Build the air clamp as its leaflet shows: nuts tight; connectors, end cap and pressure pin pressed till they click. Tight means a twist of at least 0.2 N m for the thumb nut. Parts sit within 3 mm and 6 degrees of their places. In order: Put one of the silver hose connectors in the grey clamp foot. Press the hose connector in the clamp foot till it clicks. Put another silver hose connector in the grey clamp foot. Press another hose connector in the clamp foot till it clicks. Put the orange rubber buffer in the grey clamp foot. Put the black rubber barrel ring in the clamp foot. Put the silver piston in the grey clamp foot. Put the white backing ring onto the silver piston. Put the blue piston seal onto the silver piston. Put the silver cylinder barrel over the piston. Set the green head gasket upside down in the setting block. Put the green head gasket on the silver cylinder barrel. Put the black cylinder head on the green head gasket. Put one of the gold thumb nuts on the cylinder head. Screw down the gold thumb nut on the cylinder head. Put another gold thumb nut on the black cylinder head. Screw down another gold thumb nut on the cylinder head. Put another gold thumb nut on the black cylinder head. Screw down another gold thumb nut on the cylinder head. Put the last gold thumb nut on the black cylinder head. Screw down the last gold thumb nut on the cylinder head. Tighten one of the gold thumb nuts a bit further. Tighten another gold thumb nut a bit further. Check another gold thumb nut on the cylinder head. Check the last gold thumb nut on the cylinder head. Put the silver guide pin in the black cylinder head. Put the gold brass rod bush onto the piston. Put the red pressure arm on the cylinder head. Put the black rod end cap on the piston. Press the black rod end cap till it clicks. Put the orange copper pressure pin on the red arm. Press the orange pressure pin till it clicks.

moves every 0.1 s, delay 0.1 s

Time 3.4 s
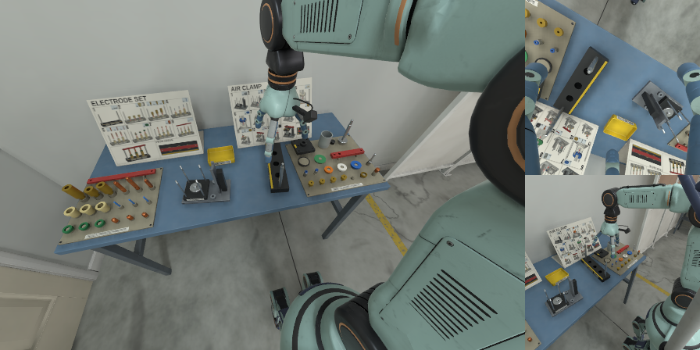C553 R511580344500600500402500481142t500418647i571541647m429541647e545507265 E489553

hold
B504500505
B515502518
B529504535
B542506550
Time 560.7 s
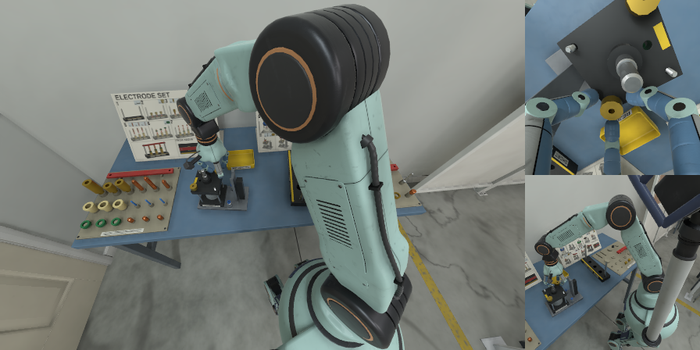C554 R458628346500600499447500585035t500474647i523512647m477513646e512522294 E476554

hold
R500500500
R500500500500500500500
hold
Rt500505500i495498500m504498500
hold
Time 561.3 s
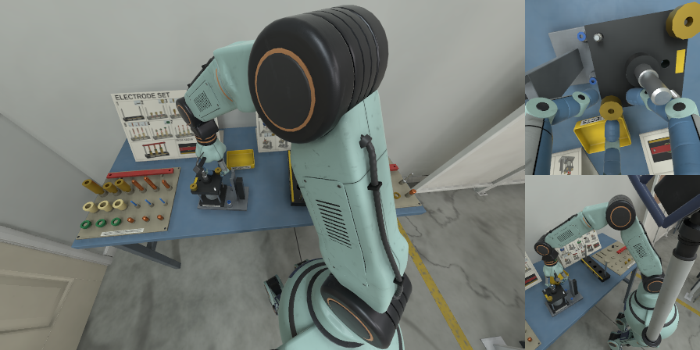C554 R458628346500600499425500566035t500474647i523512647m477513646e512522294 E476554

Rt500505500i495498500m504498500
Rt500505500i495497500m504498500
Rt500501500i496497500m504498500
Ri495497500m504498500
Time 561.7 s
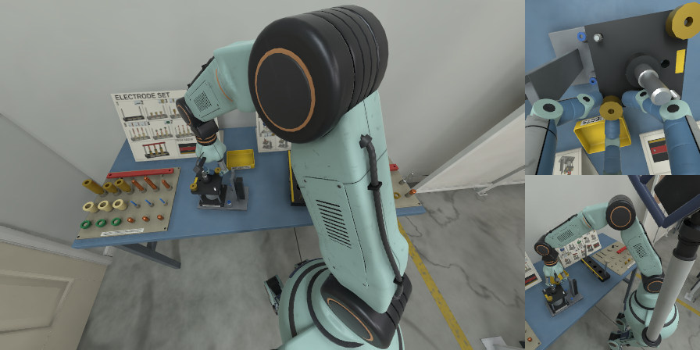C554 R458628346500600499425500566023t500480647i516510647m483510647e512522294 E476554

Ri499500499m502499500
Rt500509497i492496496m507496497
R501500500500502500500t500515494i485491491m514492492
R501500500500514500500t500519491i480488487m520489488
R500500500500528500500
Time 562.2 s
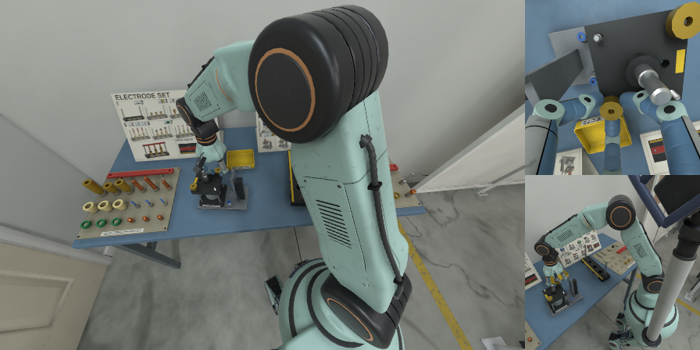C554 R458628346500600499426500567020t500481647i515509647m485509646e512522294 E476554

R500500500500540500500m517487489
R501500500500549500500i480489488m516486489
R501500499500552500500
R500500499500551500500
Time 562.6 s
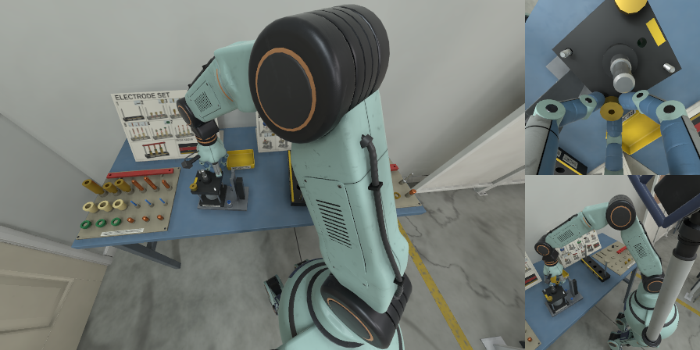C554 R458628346499600499474500596018t500482647i515508646m486511646e512522294 E476554

R500500499500541500500t500516492m516485488
R500500499500530500500
R499500499500516500500
R499500499500505500500
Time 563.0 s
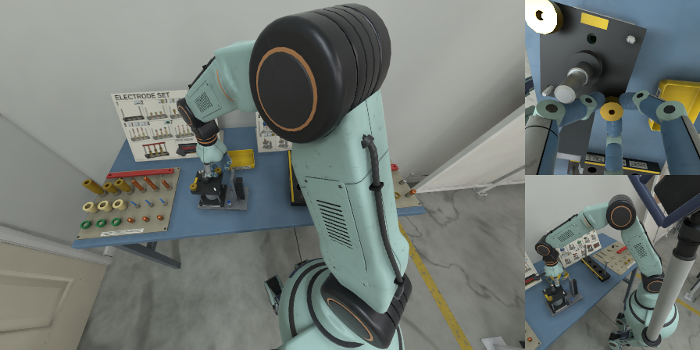C554 R458628346499600500535500594018t500482646i514508646m486510646e513522294 E476554

Rm516484488
hold
Rt500512495i485491492m513489492
R500500499t500504499i495497498m505496498
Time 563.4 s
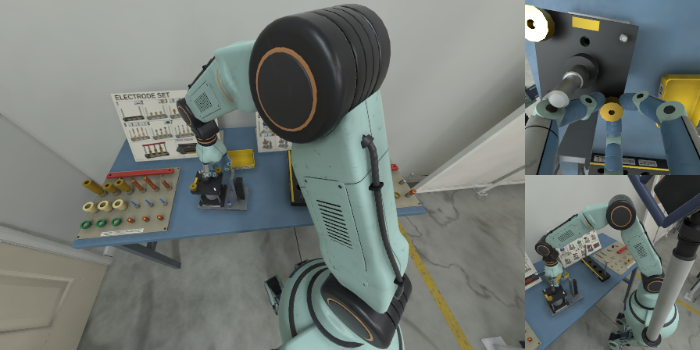C554 R458628346499600500540500592019t500482647i514509646m486510646e512522294 E476554

Rt500499500i501500500m499501500
Rt500497500i503501500m498502500
Rt500495499i504502499m496502499
Rt500493500i506503500m493502500
Rt500496500i506503500m494501500
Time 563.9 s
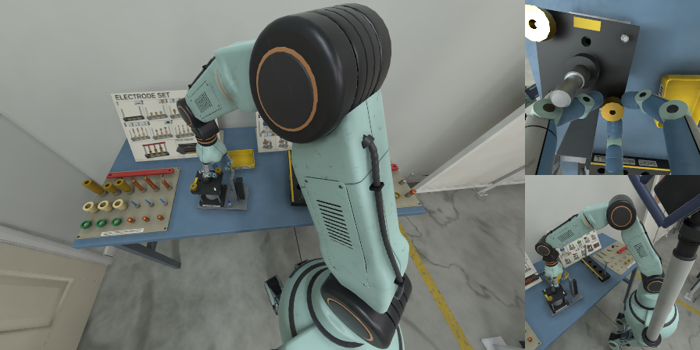C554 R458628346499600500540500592027t500478646i518511646m483513646e513522294 E476554

Ri504502500
R500500500500496500500i501500500
R500500500500477500500m500499500
R500500501500456500500
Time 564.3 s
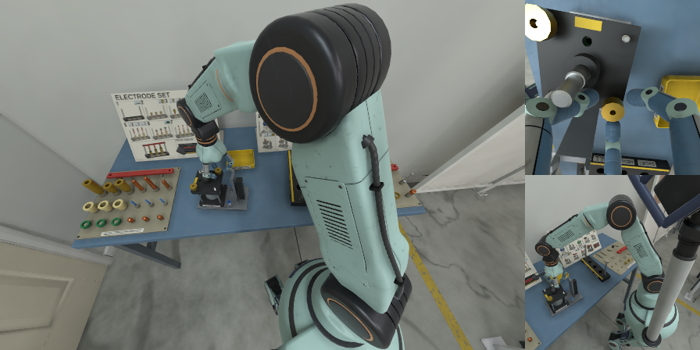C554 R458628346499600500537500593035t500475647i522513646m478514646e513522294 E476554

R500499501500447500500
R500499500500445500500
R500500500500445500500
R500501500500449500500
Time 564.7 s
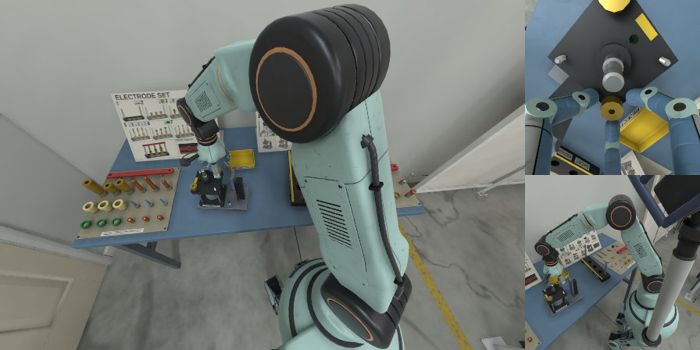C554 R458628346500600499456500590035t500475647i522513646m478513646e512522294 E476554

R500501500500468500500
R500500499500489500500
hold
R500500500
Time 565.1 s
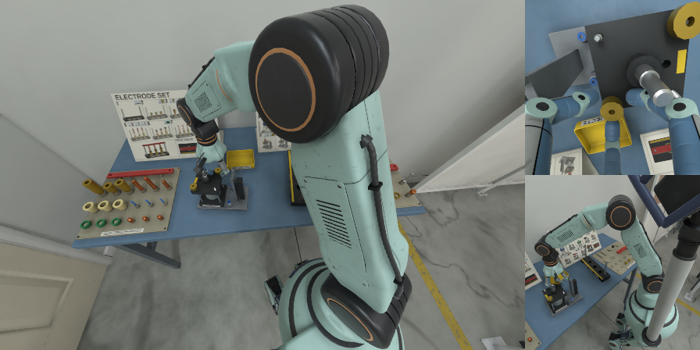C554 R458628346500600499425500566035t500475647i522513646m478513646e512522294 E476554

R500500500500500500500t500505500i496498500m503498500
hold
Rt500505500i496498500m503498500
Rt500505500i496498500m503498500
